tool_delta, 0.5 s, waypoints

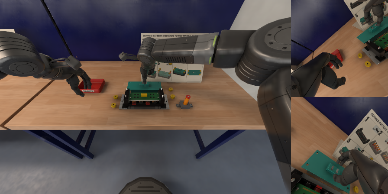R -4 331 472, 0 100 0, 1 0 100, 34, tips 15 22 124, 24 71 125, 7 71 125, -10 41 61, -22 40 55. L -269 284 323, 0 100 0, 0 0 -100, 34, tips 15 -22 124, 24 -71 125, 6 -71 125, -10 -40 66, -21 -39 60. Base. Head 0 36. Camera 414, 0 71 70, 100 0 0

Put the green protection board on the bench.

R502416475500499499499t500501500i500500500m500500500r500499505l500500503 L500500500500500500501t500500500r500501500l500500499 B500500500
